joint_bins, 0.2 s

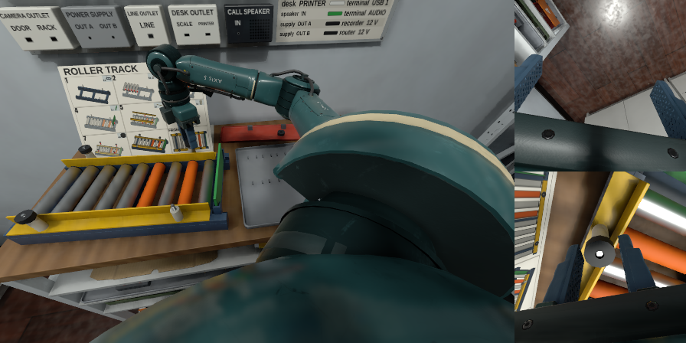R joints 77 54 -66 87 -98 103 135, 503 -338 111, -1 0 -100, -97 25 1, 37. L joints -25 132 30 97 127 -85 25, 433 341 256, 0 0 -100, 0 100 0, 110. Torso joints 318. Base. Head -56 45. Camera 75 -67 449, 40 -58 -71, -83 -56 0

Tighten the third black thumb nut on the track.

128 129 126 128 129 126 47 85 128 128 128 128 128 128 128 255 128 128 128 128 128 128
